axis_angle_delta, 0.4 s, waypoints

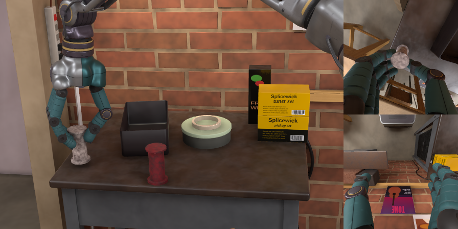R 715 48 1233, 0 0 -100, 0 100 0, 202, tips 0 -119 232, 37 116 235, 0 116 235, -37 116 235. L 461 930 1038, -5 9 -99, 43 -90 -10, 27, tips 0 29 231, 37 -26 234, 0 -26 234, -37 -23 233. Camera -938 386 1690, 91 18 -38, 17 -98 -4

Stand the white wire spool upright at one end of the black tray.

right position: -0.1 -0.1 0.0; rotation: 0.69 -0.72 0.00 0.1
left position: 1.5 -0.8 8.7; rotation: 0.18 -0.15 -0.97 1.1; gripper: 1.1; thumb: 0.0 -0.8 -0.3; index: 0.0 0.6 -0.2; middle: 0.0 0.6 -0.2; ring: 0.0 0.2 -0.1
